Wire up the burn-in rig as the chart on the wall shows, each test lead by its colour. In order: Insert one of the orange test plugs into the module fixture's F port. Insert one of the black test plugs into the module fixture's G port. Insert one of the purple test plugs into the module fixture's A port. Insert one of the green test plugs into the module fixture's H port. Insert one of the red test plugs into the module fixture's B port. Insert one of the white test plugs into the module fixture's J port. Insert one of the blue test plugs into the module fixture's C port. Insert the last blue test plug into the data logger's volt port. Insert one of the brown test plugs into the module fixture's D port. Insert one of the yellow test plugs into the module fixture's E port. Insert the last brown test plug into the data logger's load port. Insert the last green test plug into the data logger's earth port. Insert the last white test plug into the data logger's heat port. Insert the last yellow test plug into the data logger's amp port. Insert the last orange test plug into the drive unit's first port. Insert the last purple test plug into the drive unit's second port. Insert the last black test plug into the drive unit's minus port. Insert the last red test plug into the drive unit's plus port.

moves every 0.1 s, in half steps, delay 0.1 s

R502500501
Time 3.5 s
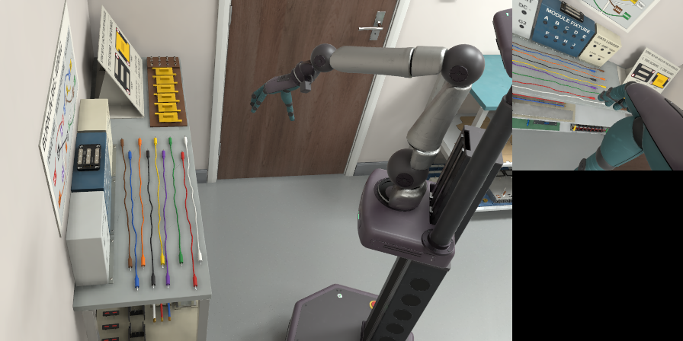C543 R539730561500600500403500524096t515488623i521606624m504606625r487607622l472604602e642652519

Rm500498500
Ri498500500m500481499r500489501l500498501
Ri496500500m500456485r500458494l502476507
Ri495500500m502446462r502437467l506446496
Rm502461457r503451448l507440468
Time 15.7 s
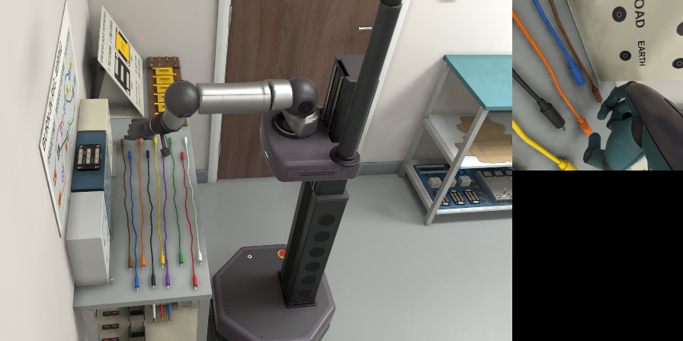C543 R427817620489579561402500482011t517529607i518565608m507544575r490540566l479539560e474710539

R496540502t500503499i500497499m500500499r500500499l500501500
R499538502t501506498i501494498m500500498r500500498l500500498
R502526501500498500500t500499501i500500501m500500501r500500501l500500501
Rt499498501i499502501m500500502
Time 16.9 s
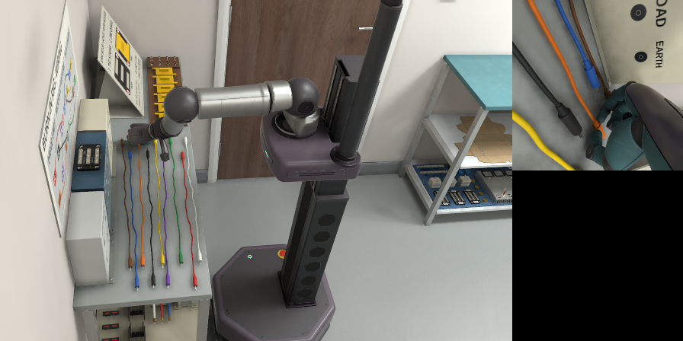C543 R426823619488579560402500480003t517534607i518559608m507543574r490540566l479539559e474715540

Rt501500499i500499500
Rt502504497i501496498m500500498r500500498l500500498
Rt502508495i502493496m500500497r500500497
Ri501492496m500500497r500500497l501500497
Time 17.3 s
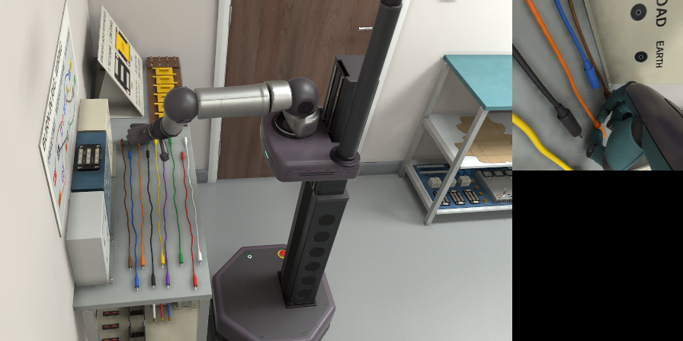C543 R425823619488579560402500480001t517534606i518558607m507543574r490540565l479539559e474715540

Rt501508496m500500497r500500497
Rm500500497r500500497l501501498
Rm500500497r500500497l501501498
Rm500500497r500500497l500500498
Rm500500497l500500498
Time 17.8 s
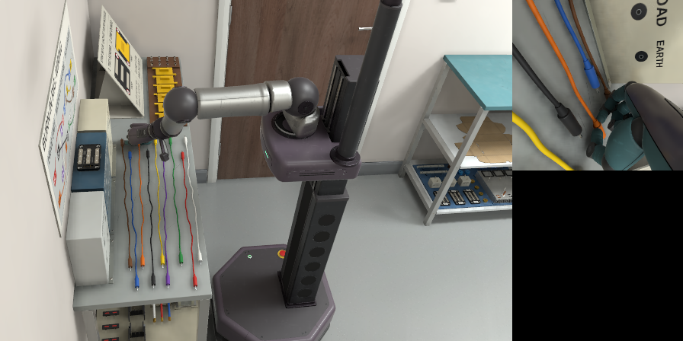C543 R425823620488579560402500480001t517535606i518558607m507544568r490540560l479540555e474715540

Rm500500497r500501497l500500498
hold
R506502502m500501497l500501498
R506488499500494500500
R508468496500486500500r499501499
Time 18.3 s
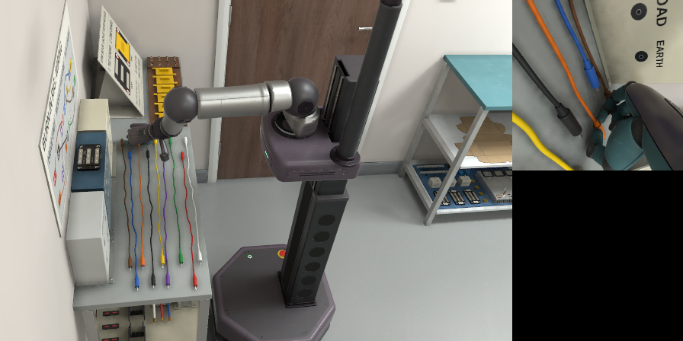C543 R425823620488579560402500480001t517535606i518558607m507544564r490541557l479541552e474715540

R506438487500476500500
R506412476500468500500t501505498i501494498r500502499l500501499
R510392459498462499500t501503499i501496499
R512380446498456499500t501504498i501496498e525390490
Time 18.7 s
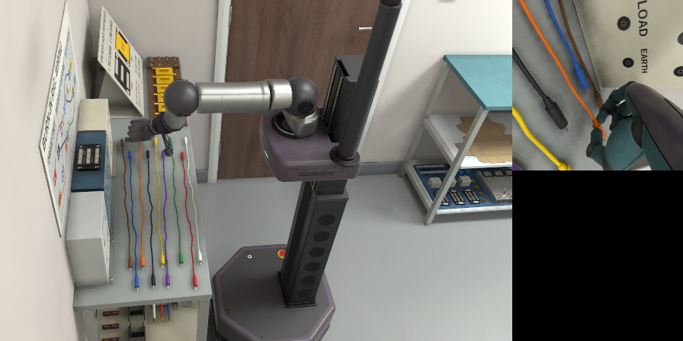C543 R426818618483579560404500473002t517535606i518558607m507545563r490542556l478541551e474708541

R513374432498452499500t500506497i501495497
R514376423498450499500i501494497
R516388410498448499500t500508496i501493496
R519402398498448499500
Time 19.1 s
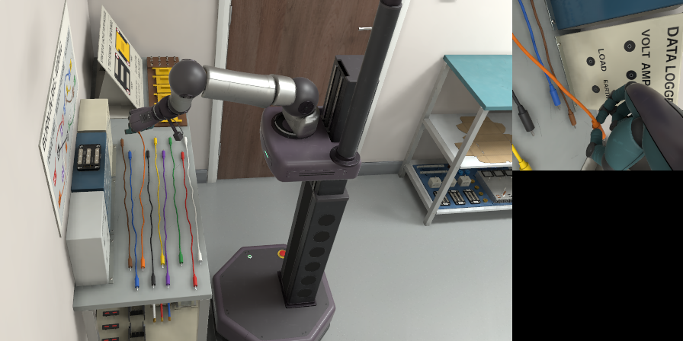C543 R427800610470579554413500451002t517534606i519557607m507545563r490543556l478542550e479691539

R521422384498446499500t501509495i501492495e552424465
R521440373498446499500i502491495
R520458365498448499500t501510495
R520474360498448499500
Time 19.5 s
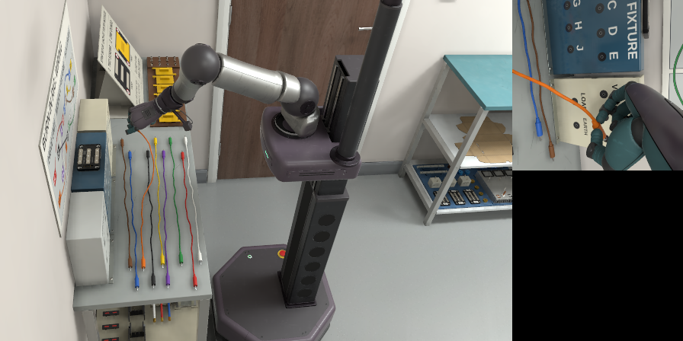C543 R429784590455579542433500426002t517535606i518557607m507545563r490543556l478542550e487678534

R521488356498450499500e542476454
R521500356498450499500e536490452
R521512356498448499500t501507497i500494497
R518526359498448499500t501504498i500496498
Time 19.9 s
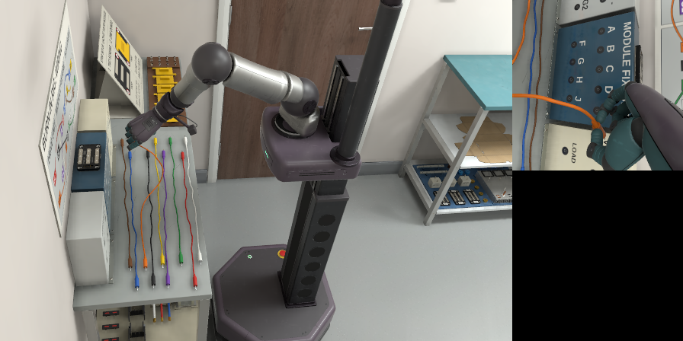C543 R431781567446579528455501411001t517535606i519557608m507545563r490543556l478542550e494672526

R518542366498446499500l500500501
R517558375500448500500e496548462
R515578386498448499500r499500501e483568465
R510594397498448499500e472586470
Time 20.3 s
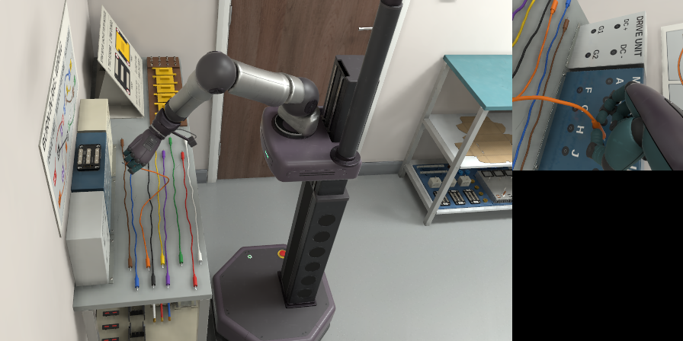C543 R434787545441580511482501402002t517535606i518557608m507545563r490543556l478542551e496676520

R500600412498452499500
R491596427497456501500t501505498i501495497
R479580448497466501500t501506498i501494497
R473562465498474499500t501507497i502493496r500500499
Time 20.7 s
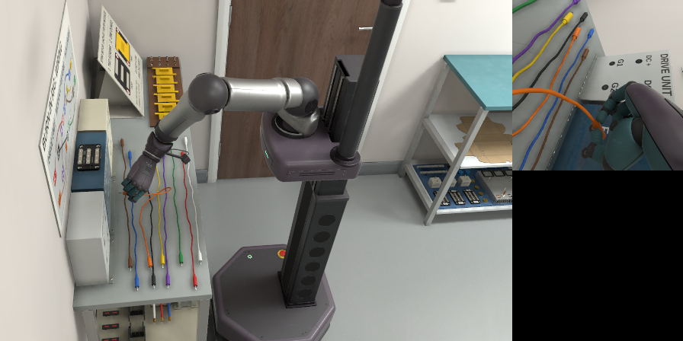C543 R434800531440580497506501400002t517535606i518557608m507545563r489543557l478542551e492689516

R477538480500484500500t501508496i502492496
R487518491t501505497i501495497
Rt500504498i500496498
hold
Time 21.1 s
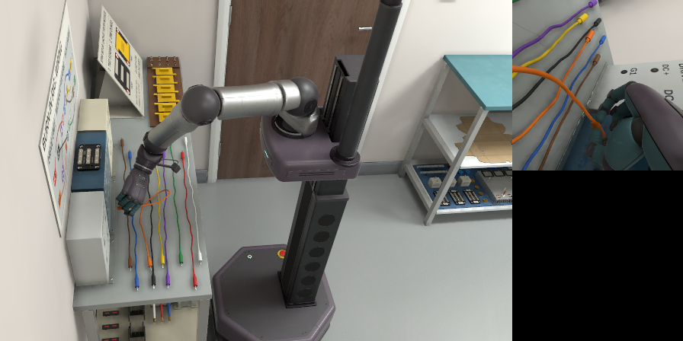C543 R430810524441580488520500402001t517535606i519557608m507545563r490543556l478542551e488697517

hold
Rm500500501
R496498502498502499500
R493498503
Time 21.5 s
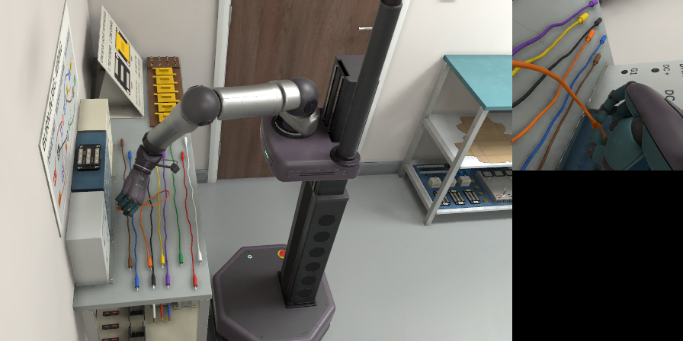C543 R430810524441580488520500402002t517534606i519557608m507545563r490543556l478542551e488697517

R490498501499502497500
R490500501
R490498501
R492500502
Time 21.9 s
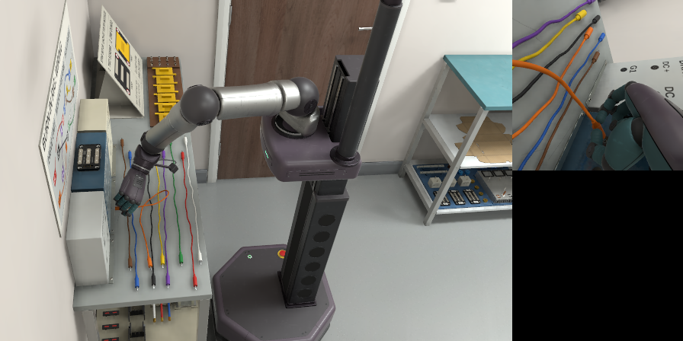C543 R428810524442581488520500402002t517534606i519557608m507545564r490543556l478542551e487697517

R492498502
R493498500
hold
hold
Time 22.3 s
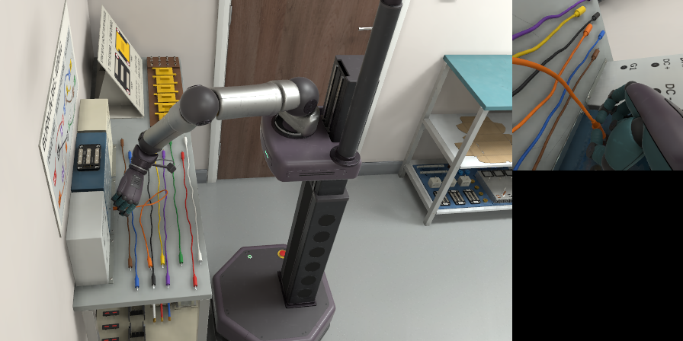C543 R427810524442581489519500402002t517534606i519557608m507545564r490543556l478542551e487698518

hold
R499498502t501505498i501495497r500500501l501499500
R497500501t501508496i501492495
R494500501t501511495i501490494
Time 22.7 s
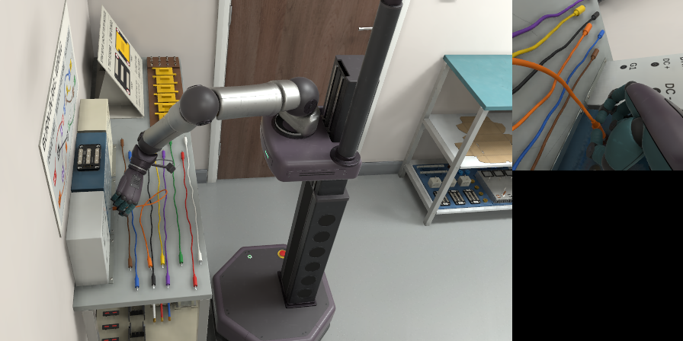C543 R427810524442581489519500402002t517534606i519557608m507545564r490543556l478542551e487698518

R493500500t501513494i502488493m500500499r500500499
R490498501t502515492i503487492
R490498501t502517490i503485490l500501500
R488498500t502519489i503483489
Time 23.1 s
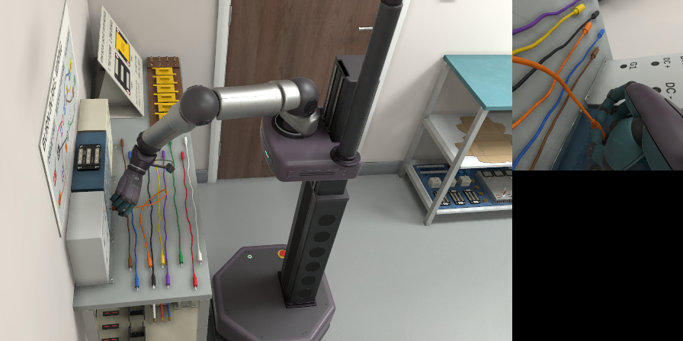C543 R426810523443581489519500402001t518535607i520557607m507545563r490543556l478541551e487698518

R490498501t502521487i504482487
hold
hold
hold
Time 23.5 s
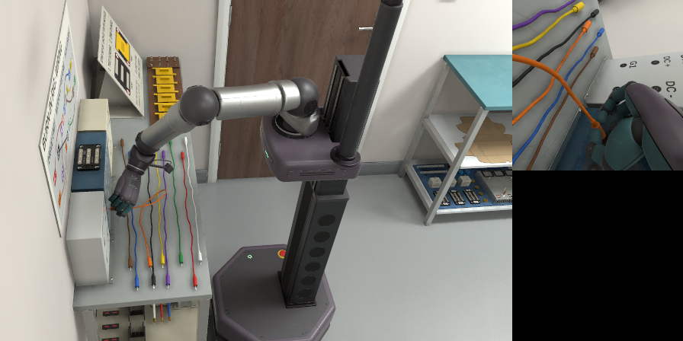C543 R425810523443581488520500402001t518535607i519557607m507545563r490543556l478542551e487698518

R498498503t501511494i502490494
R501498503t499500500i500499500
R502498504t500498500i500502500
R504498505499502504500t500496500i500503500
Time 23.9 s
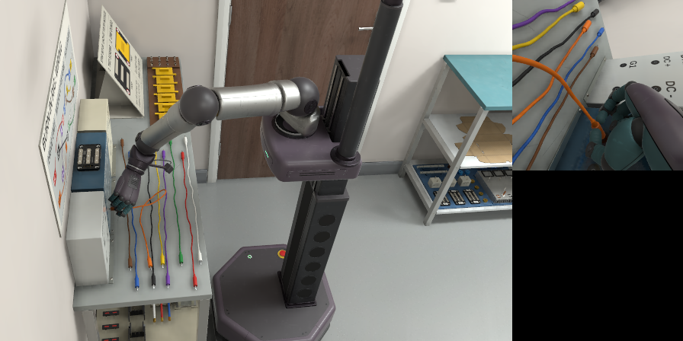C543 R425810523442581488520500402002t518534607i519557607m507545563r490543556l478542551e487698518

R509500504497502515500t500497500
R517500504495500530500t500499500
R522502503491500542500i500502500m500499503r500499502l500499501e501522491
R523502505490500548500i499502501m500499506r500497503l501498505e497532493
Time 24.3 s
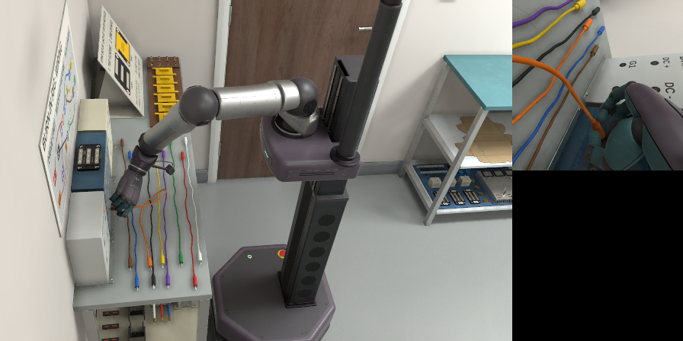C543 R425810523439578488519500402006t518531607i519560607m507545563r490543556l478542551e487698518

R523504505490502551500m500500506r500498506l500499503e496542492
R520502506493502548500m499500506l501498503
R516502505493502536500m499500505r500500503l501498503
Rt499501500m500500502r500500502l501499503
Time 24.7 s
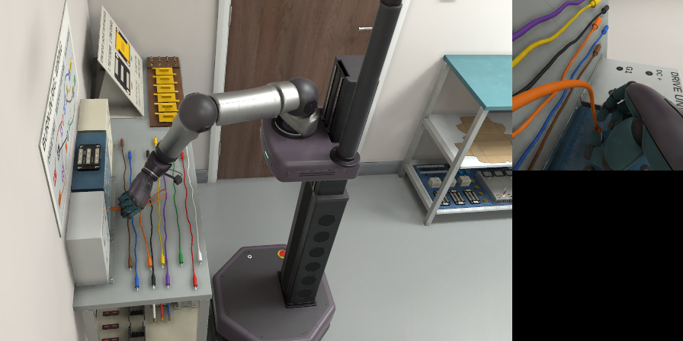C543 R428810523420558485519500402006t518532607i518562608m507544570r490540562l478540555e486704517

Rm500500502r500500502
Rm500500502r500500502l500500502
Rr500500502
Rr500500502
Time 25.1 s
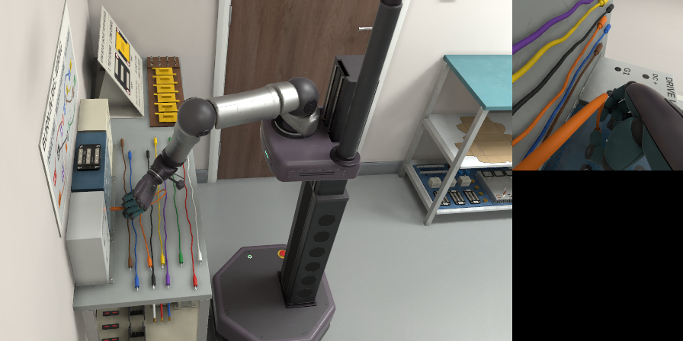C543 R429810524415550484518500402005t517532607i518562608m506543574r490540565l478539559e486707517

Rt500504500i501495500
hold
R502496501t500504500
hold
Rt500498499i500498499
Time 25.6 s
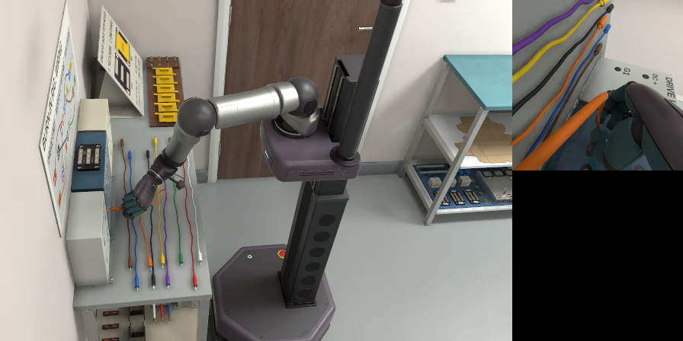C543 R429810524415550484518500402000t517536607i519558608m506543574r490540566l478539559e486707517

Rt501503496i501493496m500500498r500500498l501501499
R501498503t501509494i502489494m500500497r500500497l501501497
Rt501510494i502490494m500500497r500500497
Rt501507497i501493497m500500497r500500497l501500497
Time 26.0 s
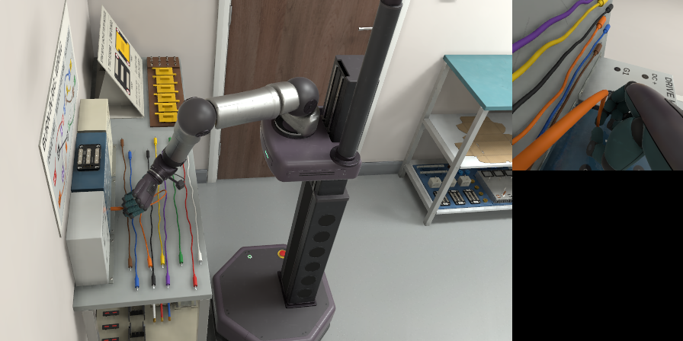C543 R429809524415550484518500402000t518536605i519554607m506543573r490540565l479539559e486706517

R494498501t500505498i500494498m500500497r500500497
R488498500i501495498m500500497r500500497l500500498
R482498498t501504498i501496498m500500497r500500497l500500498
R478498497t500503499i500497499m500500497l500500498
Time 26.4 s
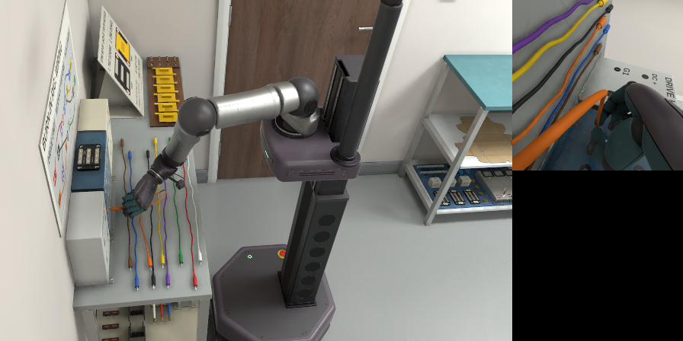C543 R429809524415550484518500402000t518536606i519554607m506543568r490540561l479540555e486706517

R475498498t500502500i500498500m500501498r500501498l500501499
R477498499m500501500r500502500
R475496498m500500501l500501501
R471496497m500500502r500501501
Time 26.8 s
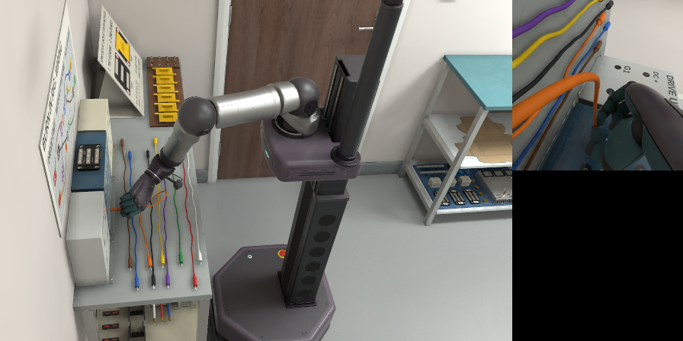C543 R427809523415550484518500402000t519536605i519554607m506544566r490541559l479540553e486706517

Rt499503500i500496499m500500501
Rt499505499i500495498m500500499r500500499l500500499
Rt499507499i501494498m500500497r500501498
Rl500501498
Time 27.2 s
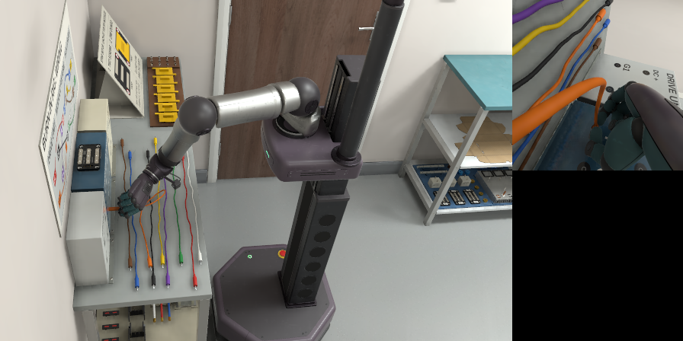C543 R426809523415550484518500402000t519536604i519554606m506544567r490542559l478541554e485706517

Rt499508498i501493497m500501498r499501498
Ri501492497m500501498
Rt499506498i501494498m500500499r500500499
R486500500t500502500i501498500m500499500r501500500
R490500501501500498500t500499500i500501500m500499501r501500501
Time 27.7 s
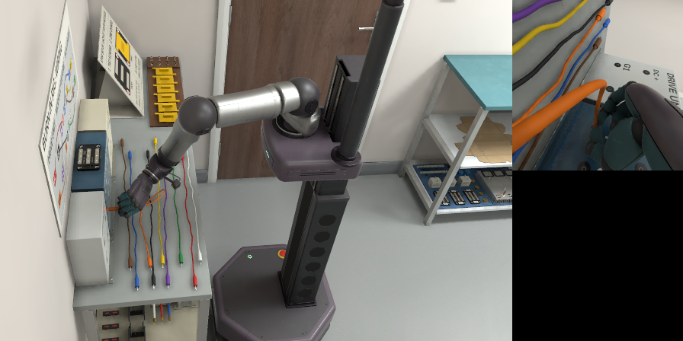C543 R426809523415550484518500402000t520536604i519555606m506545563r490543557l478542552e485706517

R496502502503500485500t500496502i500503501r500500501
R499502502506500468500t500494502i499505501
R502500504510500456500t498492502i498511502m500500505r500499502l500499501
R504496505509502453500t497491503m500500506r500497504l501497503
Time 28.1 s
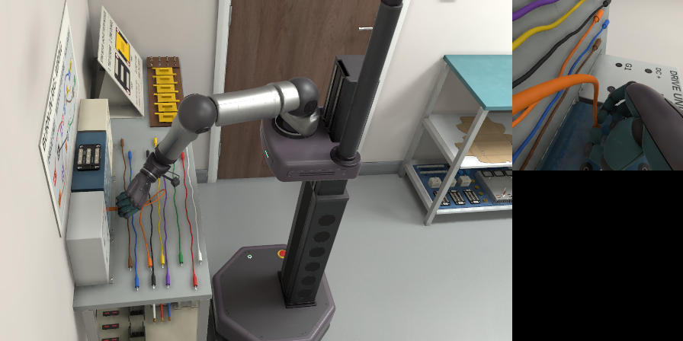C543 R425809523418556485518500402002t520534604i519557606m506544564r490543558l478542552e486704517

R515480510507508464500t498497502i499505501m500499507r500497504l500499503
R525466514503516478500t499501501m500500505r500498504l501499505
R531458530500530488500i500499500m500500504r500500502e525446490
R530458549499540494500i500499500r500500502l501499504e523448494
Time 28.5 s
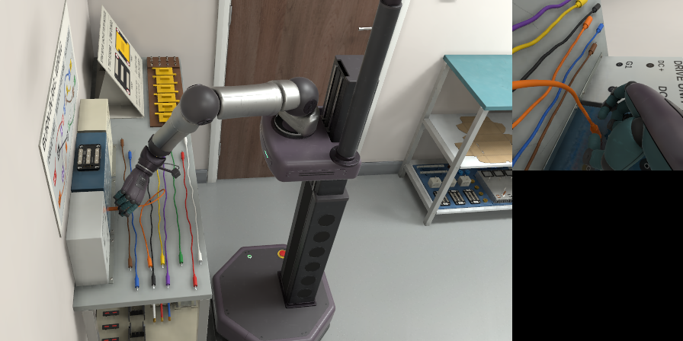C543 R428807524432572491514500401012t518528607i517566608m506543572r491539563l479540557e488697517

R526468570498548496500r500500502l500500502e515458503
R519480584498550496500e503472509
R513490593498552496500r500501501
R510496598499552497500r500501501
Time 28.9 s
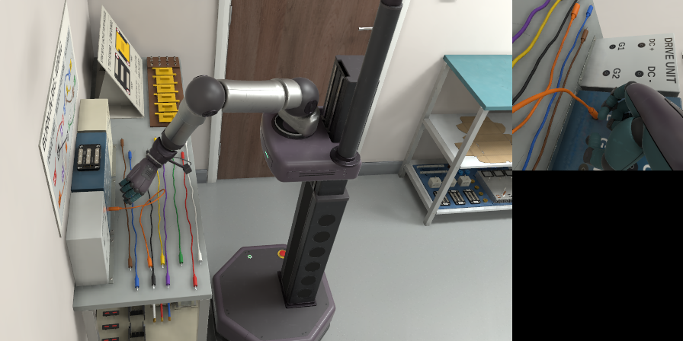C543 R431803535433574507489499401011t517529607i517565608m506543574r491539565l479539559e490690517

R510498602498554499500
R510498605498554499500
R509498606498554499500
R508498608499552497500
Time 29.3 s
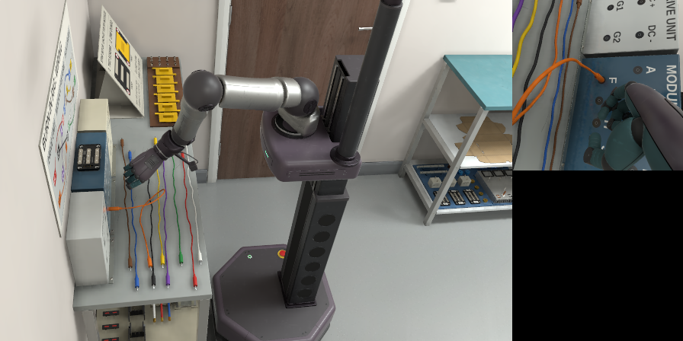C543 R433802551439575525461498408010t517529607i517565608m506543574r491540566l479539559e489688520

R508498608499552497500e487500523
R508500608498554496500
R508502608498554496500
R509504606498554499500
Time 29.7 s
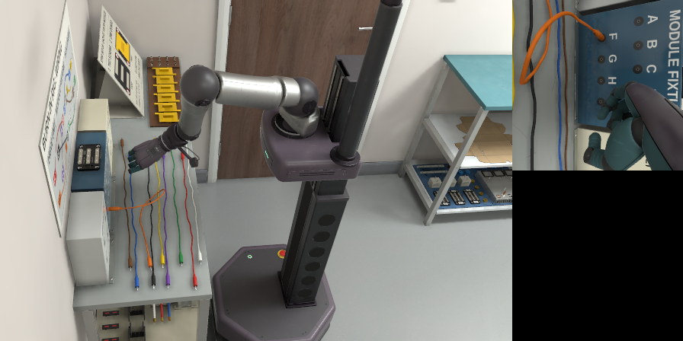C543 R434802569449577540436498423010t517529607i517565608m506543574r491540566l479539559e486688525

R507508605498552499500
R507512603499552497500
R506516600499552497500
R506524597499554497500
